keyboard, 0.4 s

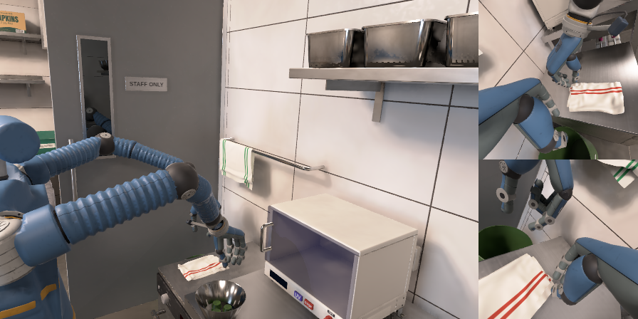R -19 818 1394, 7 100 -2, 54 -3 84, 14, tips 26 55 198, 37 95 200, 7 95 200, -22 96 194. L -154 744 1547, -15 99 4, -94 -16 29, 29, tips 26 -37 198, 27 -113 200, 11 -70 119, -18 -64 106. Camera 859, 1 23 97, 100 -4 0

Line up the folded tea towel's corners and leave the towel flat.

R> d2 f2 w2 i1 q1
